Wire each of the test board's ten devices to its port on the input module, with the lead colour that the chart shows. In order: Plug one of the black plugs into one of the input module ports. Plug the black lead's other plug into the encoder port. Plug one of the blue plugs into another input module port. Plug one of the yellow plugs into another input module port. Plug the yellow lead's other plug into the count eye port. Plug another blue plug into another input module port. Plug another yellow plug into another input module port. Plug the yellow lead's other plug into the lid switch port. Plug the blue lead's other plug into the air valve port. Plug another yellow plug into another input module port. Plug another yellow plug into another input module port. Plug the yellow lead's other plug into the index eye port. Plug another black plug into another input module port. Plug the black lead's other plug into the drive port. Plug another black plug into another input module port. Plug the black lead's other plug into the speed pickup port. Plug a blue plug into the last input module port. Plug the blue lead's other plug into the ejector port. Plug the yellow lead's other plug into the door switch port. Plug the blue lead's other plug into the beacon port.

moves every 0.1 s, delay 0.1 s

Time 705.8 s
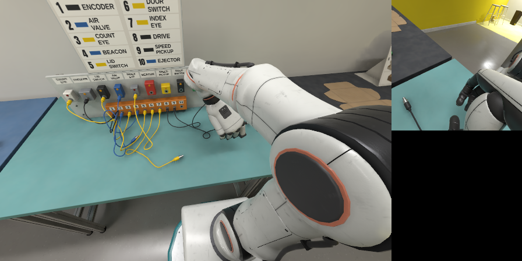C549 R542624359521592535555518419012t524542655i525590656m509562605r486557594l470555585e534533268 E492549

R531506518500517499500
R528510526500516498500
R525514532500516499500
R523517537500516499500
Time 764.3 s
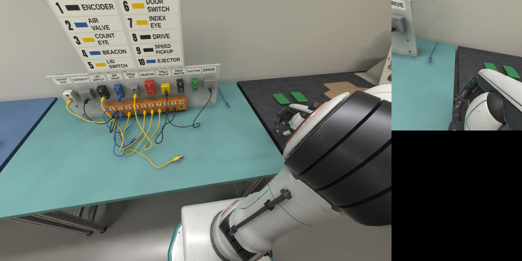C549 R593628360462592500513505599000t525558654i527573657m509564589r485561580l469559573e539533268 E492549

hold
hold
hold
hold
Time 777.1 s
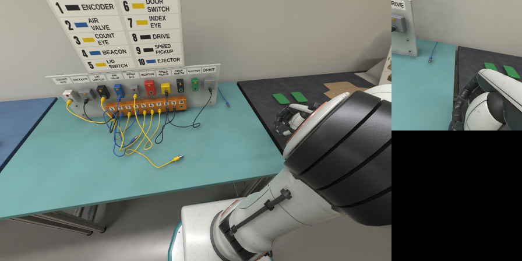C549 R593628360462592500513505599000t525558654i527573657m509564589r485561580l469559573e539533268 E492549

hold
hold
hold
hold
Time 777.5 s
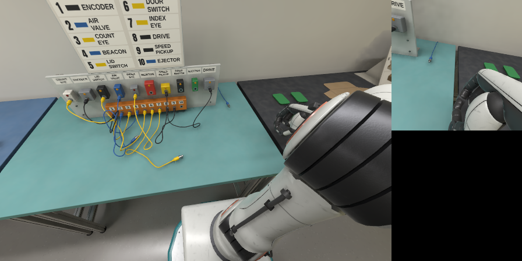C549 R593628360462592500513505599000t525558654i527573657m509564589r485561580l469559573e539533268 E492549

hold
hold
hold
hold
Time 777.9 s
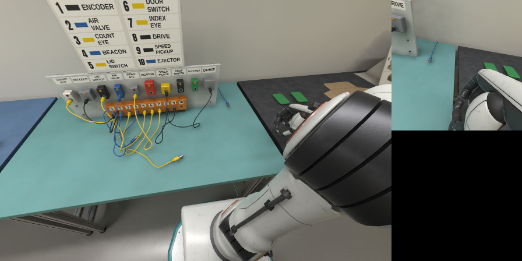C549 R593628360462592500513505599000t525558654i527573657m509564589r485561580l469559573e539533268 E492549

hold
hold
hold
hold
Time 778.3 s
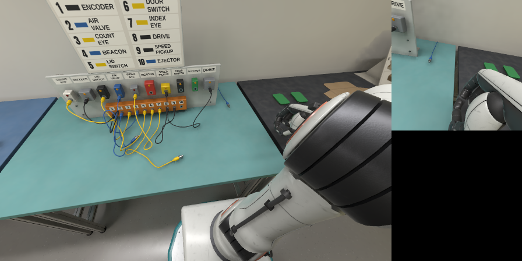C549 R593628360462592500513505599000t525558654i527573657m509564589r485561580l469559573e539533268 E492549

hold
hold
hold
hold
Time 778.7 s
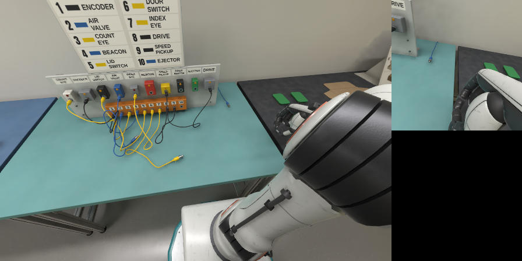C549 R593628360462592500513505599000t525558654i527573657m509564589r485561580l469559573e539533268 E492549

hold
hold
hold
hold
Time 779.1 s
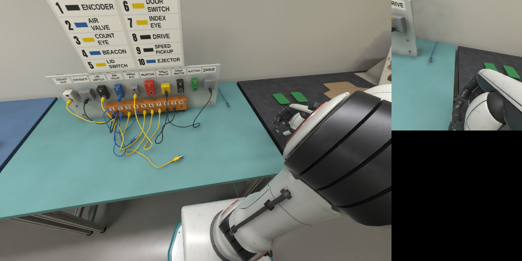C549 R593628360462592500513505599000t525558654i527573657m509564589r485561580l469559573e539533268 E492549

hold
hold
hold
hold
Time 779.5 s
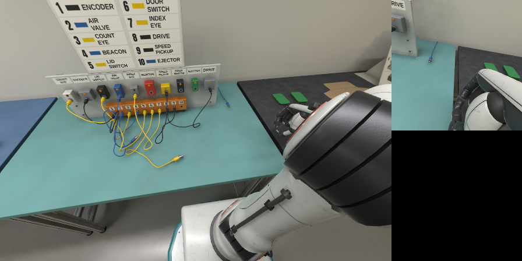C549 R593628360462592500513505599000t525558654i527573657m509564589r485561580l469559573e539533268 E492549

hold
hold
hold
hold
